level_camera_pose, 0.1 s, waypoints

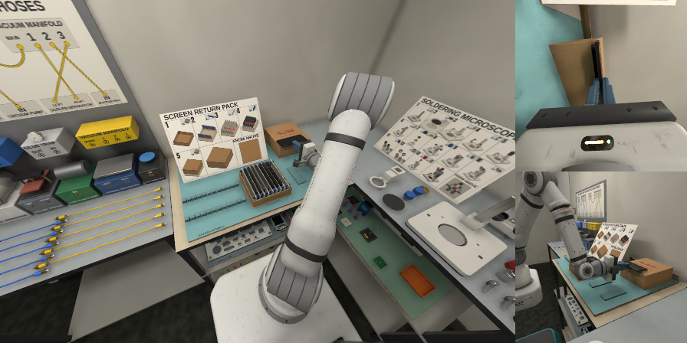R 183 516 678, -38 12 92, -5 -99 11, 6. Base. Head -23 46. Camera 612, 0 72 69, 100 0 0
R546629419462512592495401511006 B500500500 E500500

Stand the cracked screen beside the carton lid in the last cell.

R546626419462512592495401511000
